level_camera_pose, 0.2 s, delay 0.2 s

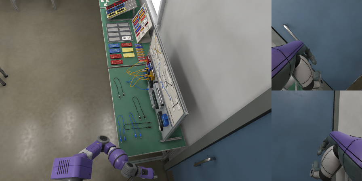R 264 1267 -321, 71 62 35, 71 -57 -42, 9, tips 18 30 106, 18 64 108, 6 44 74, -10 40 66. L 215 1337 125, 35 94 -2, -94 35 6, 11, tips 17 -29 107, 18 -65 108, 7 -44 74, -10 -41 66. Base. Camera 1576, 7 85 52, 100 -8 0
R566817170571562535571443458009t500500500i500500500m500500500r500500500 L554834281535594498406535506011t500500500i500500500m500500500r500500500 B500500500

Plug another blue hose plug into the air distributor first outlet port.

R566817169571561535571443458009i500500501 Li499500500m500500499 B520479596
